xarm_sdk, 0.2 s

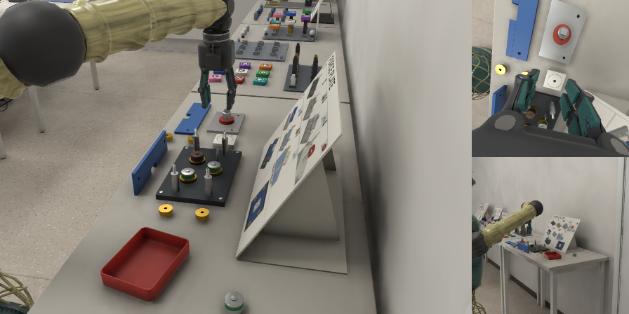R 784 256 938, 2 1 -100, 98 -18 2, 50. Base. Camera 822 -769 1358, 1 87 -50, 100 0 1
arm.set_servo_cartesian([783.7, 256.0, 938.4, 179.1, -0.6, 79.5])
arm.set_gripper_position(380)
base.move(0.0, 0.0, 0.0)

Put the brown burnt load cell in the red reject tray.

arm.set_servo_cartesian([772.8, 202.8, 937.7, 179.7, -0.4, 79.4])
base.move(-0.1, 0.0, 0.0)
